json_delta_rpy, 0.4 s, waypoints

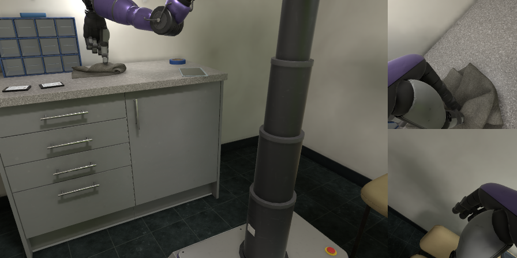R 660 79 1328, 0 0 -100, 100 0 0, 168, tips 26 -18 216, 37 182 218, 7 183 219, -22 184 213, -49 181 180. L -377 1004 983, -5 -27 -96, -16 -95 27, 0, tips 26 -64 219, 29 -90 220, 11 -79 110, -17 -75 98, -38 -73 89. Camera -663 -636 1231, 43 82 -39, 89 -46 0

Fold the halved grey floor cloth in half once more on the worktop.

{"right": {"position": {"x": 0.5, "y": -0.8, "z": 0.0}, "rotation": {"roll": 0.1, "pitch": -0.1, "yaw": 0.0}}, "left": {"position": {"x": -17.3, "y": -17.4, "z": 23.8}, "rotation": {"roll": 5.5, "pitch": -1.0, "yaw": 0.0}, "thumb": {"thumb_x": 3.9, "thumb_y": -39.1, "thumb_z": -14.9}, "index": {"index_x": 7.0, "index_y": 36.7, "index_z": -15.9}, "middle": {"middle_x": 0.0, "middle_y": 0.3, "middle_z": 0.1}, "ring": {"ring_x": -0.3, "ring_y": -0.5, "ring_z": -0.6}, "little": {"little_x": 1.3, "little_y": 0.7, "little_z": 1.0}}}
